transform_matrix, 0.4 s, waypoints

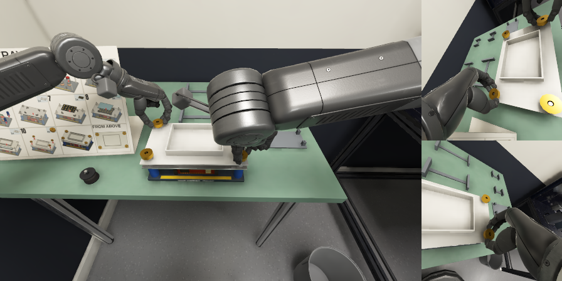R 441 -68 104, -1 0 -100, 87 -50 -1, 22, tips 14 28 124, 24 66 125, 6 65 125, -10 43 56, -22 41 51. L 559 159 104, 0 0 -100, -59 81 0, 22, tips 14 -28 124, 24 -66 125, 6 -65 125, -10 -43 56, -22 -42 51. Base. Head 1 35. Camera 180 1 421, 69 1 -72, 1 -100 0
right matrix: 0.497 0.868 -0.012 0.441 0.868 -0.497 -0.001 -0.068 -0.006 -0.010 -1.000 0.104; gripper: 0.022; thumb: 0.014 0.028 0.124; index: 0.024 0.066 0.125; middle: 0.006 0.065 0.125; ring: -0.010 0.043 0.056; little: -0.022 0.041 0.051
left matrix: -0.811 -0.585 -0.001 0.559 -0.585 0.811 0.003 0.159 -0.001 0.003 -1.000 0.104; gripper: 0.022; thumb: 0.014 -0.028 0.124; index: 0.024 -0.066 0.125; middle: 0.006 -0.065 0.125; ring: -0.010 -0.043 0.056; little: -0.022 -0.042 0.051
base: 0.000 0.000 0.000
head: 0.013 0.609

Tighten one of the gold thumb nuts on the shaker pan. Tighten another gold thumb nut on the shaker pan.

right matrix: 0.971 0.239 -0.005 0.442 0.239 -0.971 -0.002 -0.066 -0.005 0.001 -1.000 0.104; gripper: 0.021; thumb: 0.014 0.027 0.124; index: 0.024 0.067 0.125; middle: 0.006 0.066 0.125; little: -0.021 0.041 0.051
left matrix: -0.984 0.178 -0.002 0.559 0.178 0.984 0.002 0.160 0.002 0.001 -1.000 0.104; gripper: 0.021; thumb: 0.015 -0.028 0.124; index: 0.024 -0.067 0.125; middle: 0.006 -0.066 0.125; ring: -0.011 -0.042 0.057; little: -0.021 -0.041 0.051
